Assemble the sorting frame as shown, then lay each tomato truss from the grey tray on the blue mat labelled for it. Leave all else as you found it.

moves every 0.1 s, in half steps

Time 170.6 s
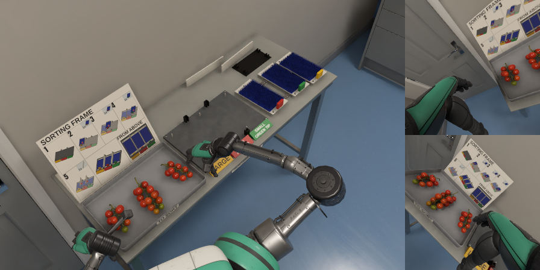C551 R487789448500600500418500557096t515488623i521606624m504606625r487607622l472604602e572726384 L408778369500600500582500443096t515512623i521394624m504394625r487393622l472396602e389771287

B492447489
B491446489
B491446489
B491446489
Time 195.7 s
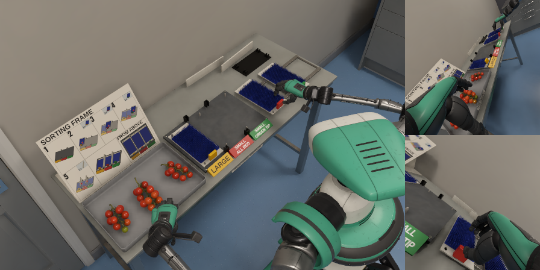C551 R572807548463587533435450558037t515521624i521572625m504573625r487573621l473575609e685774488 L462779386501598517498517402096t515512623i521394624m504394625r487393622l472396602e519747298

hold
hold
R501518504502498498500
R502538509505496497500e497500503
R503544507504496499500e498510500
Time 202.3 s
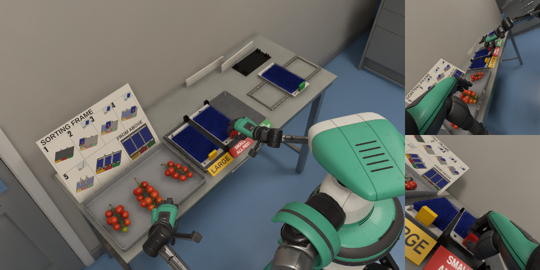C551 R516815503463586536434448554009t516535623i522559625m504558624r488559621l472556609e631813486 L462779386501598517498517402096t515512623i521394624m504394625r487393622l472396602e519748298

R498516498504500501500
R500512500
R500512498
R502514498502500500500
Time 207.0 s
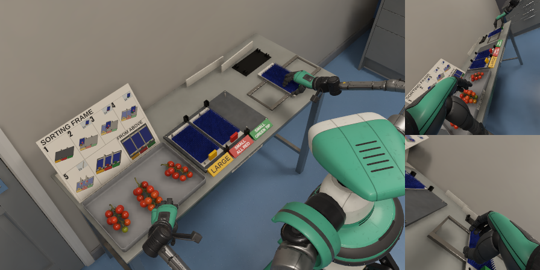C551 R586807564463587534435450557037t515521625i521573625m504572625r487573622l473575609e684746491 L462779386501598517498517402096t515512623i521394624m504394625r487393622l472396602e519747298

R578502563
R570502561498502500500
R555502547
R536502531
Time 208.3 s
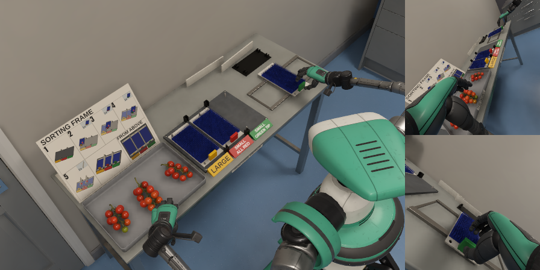C551 R601815577463587533436450558037t515521625i521573625m504572625r487573622l473575609e686753489 L462779386501598517498517402096t515512623i521394624m504394625r487393622l472396602e519747298

R500538500
R498530500
R498516500
R500506500
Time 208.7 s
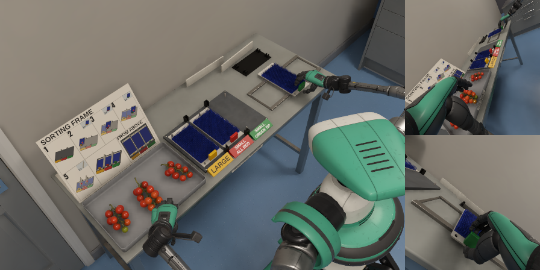C551 R601821577463587533435450558037t515521625i521573625m504572625r487573622l473575609e686758490 L462779386501598517498517402096t515512623i521394624m504394625r487393622l472396602e519747298

hold
hold
Rt500503500i500497500m500497500r500497500l500498500
R500498502t500509500i500491500m500491500r500492500l500493500
Rt500512500i500488500m500488500r500488500l500489500
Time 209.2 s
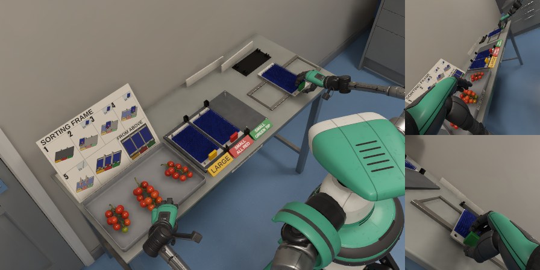C551 R601821577463587533436450558026t515526625i521567626m504567626r487568622l472571610e686758490 L462779386501598517498517402096t515512623i521394624m504394625r487393622l472396602e519747298

R500498502t500512500i500487500m500488500r500488500l500489500
Rt500504499i500497499m500499499r500493500l500492500
Rt501513495i500493497m500497498r500495500l500493500
Rt502522491i500488495m500495497r501496499
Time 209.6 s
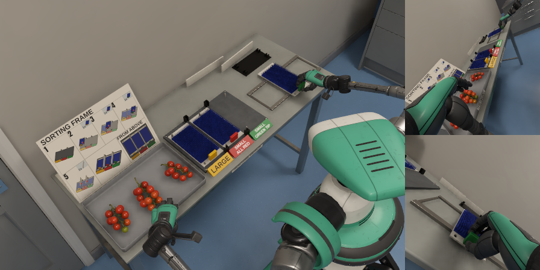C551 R601821577463587533435450558011t515534623i521560625m504560624r487559622l472559610e686758490 L462779386501598517498517402096t515512623i521394624m504394625r487393622l472396602e519747298

R500496500t503527488i499485494m500492497r501495498
R502480500502502500500t503527488i499484494r501493497
R502464500m501493497
R502450502i500483494m501492497
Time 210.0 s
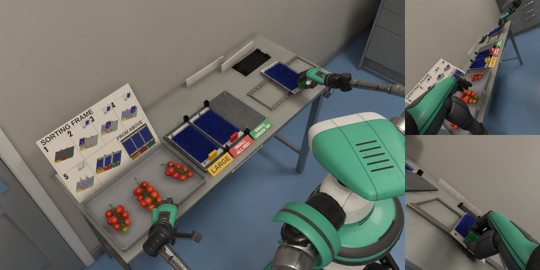C551 R601817578463587534436450558009t517537623i521561625m504559624r488558622l472558610e686756490 L462779386501598517498517402096t515512623i521394624m504394625r487393622l472396602e519747298

R500442502t501525489i499481493r500495498
R498446500m500494497r500497499
R496458499t500524490i499483493
R498478500t499523490
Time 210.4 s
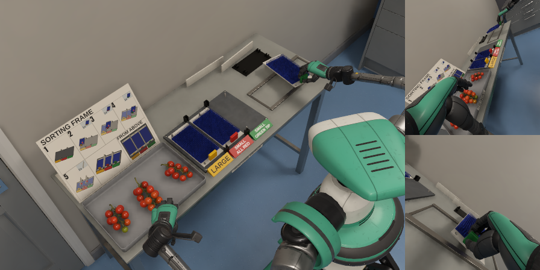C551 R601807577463587533436450559009t517536623i520561625m504558624r487556621l472558610e686746489 L462779386501598517498517402096t515512623i521394624m504394625r487393622l472396602e519747298

R500492502t499522491m500495498
hold
Rt498521491i499484494
hold
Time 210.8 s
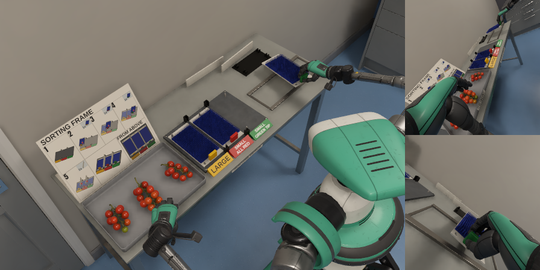C551 R601806577463587533436450559009t517536623i520561625m504558624r487556621l472558610e686746489 L462779386501598517498517402096t515512623i521394624m504394625r487393622l472396602e519747298

hold
R485492486t498520492
R467488472
R448484457502498500500i501484494
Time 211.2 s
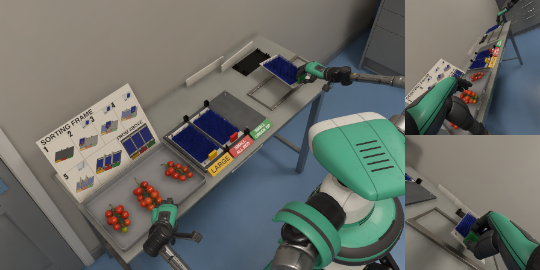C551 R597805573463587533436450559009t516536623i520561625m503558624r487556621l472558610e686745488 L462779386501598517498517402096t515512623i521394624m504394625r487393622l472396602e519747298

R435484444502496500500
R424488437502494500500
R420496437502494500500
R422500439502494500500
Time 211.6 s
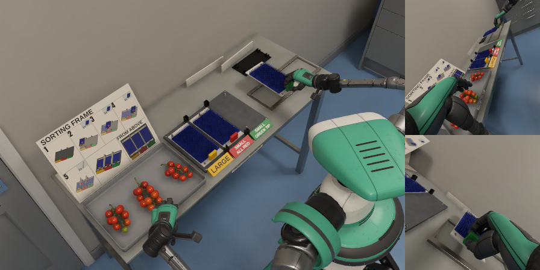C551 R580804559462587532433450556009t516536623i522560625m504559625r487557622l472558610e683743490 L462779386501598517498517402096t515512623i521394624m504394625r487393622l472396602e519747298

R421500441502492500500t498519492i499486494e481514522
R423500441502492500500e471510526
R425500442502492500500e467506527
R424498439502492500500
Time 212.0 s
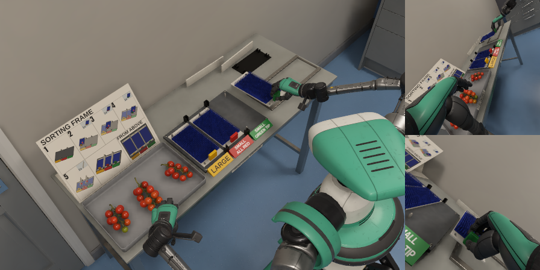C551 R564805546462587531430451552009t516535623i521560625m504559625r487557622l472558610e677745496 L462779386501599517498517402096t515512623i521394624m504394625r487393622l472396602e519747298

R424498437504492501500t498522492i499486495m501494497r501495498
R427502440503492503500
R433506444502494502500
R441512452e435478524
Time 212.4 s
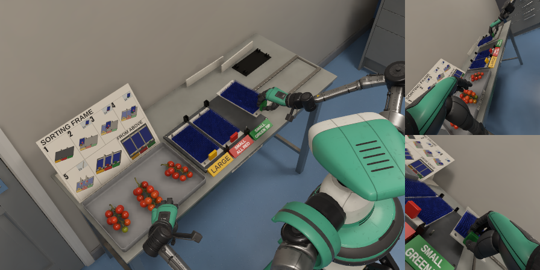C551 R548806533461587530427451548009t516536623i521560625m504559625r487558622l472558610e664741502 L462779386501599517498517402096t515512623i521394624m504394625r487393622l472396602e519747298

R450518458e436480520
R461518466t498520492e445494516
R469514472
R483506484t497519493i499486495
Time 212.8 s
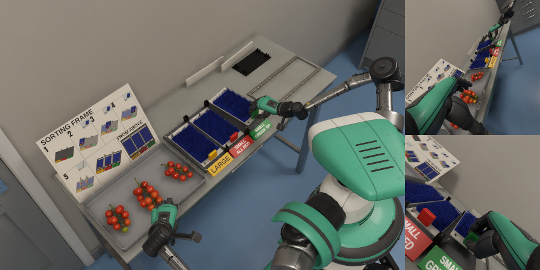C551 R540810526460587530427451548009t516536623i521560625m504559625r487558622l472558610e652738506 L462779386501598517498517402096t515512623i521394624m504394625r487393622l472396602e519747298

R495500495
hold
hold
R500502500502504502500t498518493i499488495m500495497
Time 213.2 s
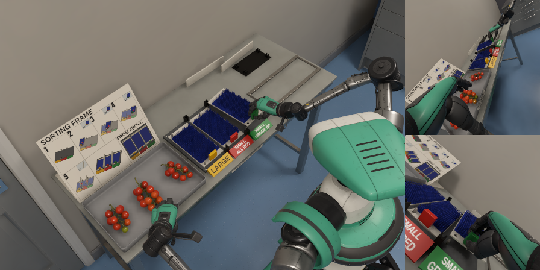C551 R540810526460587530428450548009t515535624i521560625m504559625r487558622l472558610e651738506 L462779386501598517498517402096t515512623i521394624m504394625r487393622l472396602e519747298

R498506500502508502500
R497508497500510502500
R497510497500508502500t498519492i499487495m501494497
R498510500t498520492i499486495
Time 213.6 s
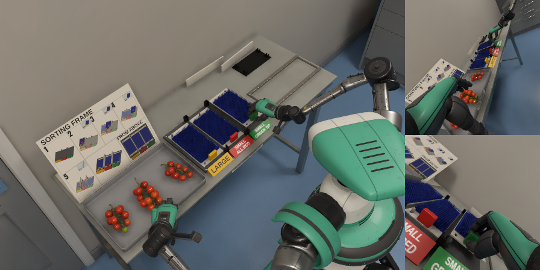C551 R539813526461587531431450553009t515536623i520560625m504559624r487557622l472558610e648739507 L462779386501598517498517402096t515512623i521394624m504394625r487393622l472396602e519747298

R500508500t498521492m501493497
R500504500i500485495
Ri500485494m500493497
hold
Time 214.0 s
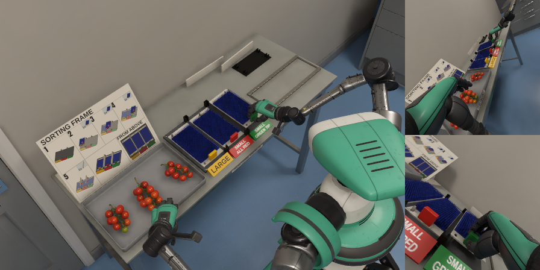C551 R539814526461587532431450553009t515535623i521560625m505559624r487557622l472558610e647740507 L462779386501598517498517402096t515512623i521394624m504394625r487393622l472396602e519747298

hold
R500504498502500500500t498520492i500487495m500494497
R500510498
R500514498
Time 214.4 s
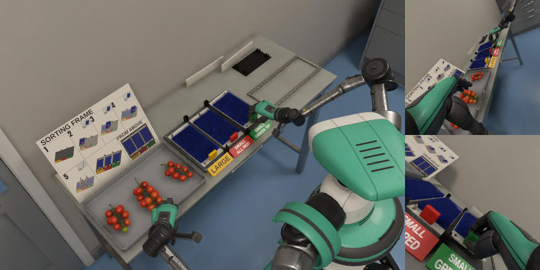C551 R539816526462587532431450553009t515535624i521560625m504558624r487557622l472558610e646740507 L462779386501598517498517402096t515512623i521394624m504394625r487393622l472396602e519747298

R500512498
R500514498
R500512500
R502514500t498519493
